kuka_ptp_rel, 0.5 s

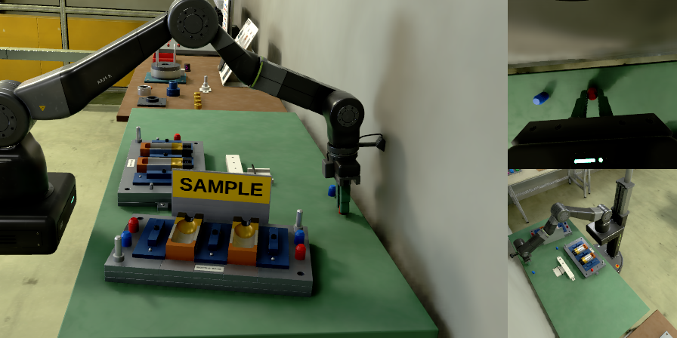R joints -1 68 41 0 63 2, 795 -48 882, 12 0 -99, 0 -100 0, 18. Torso joints 487. Base. Camera 423 -1146 1412, 13 92 -37, 99 -12 6

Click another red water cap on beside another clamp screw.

PTP_REL {A1 0.00, A2 -1.16, A3 -0.58, A4 0.00, A5 1.74, A6 -0.01}
GRIP(0.0)
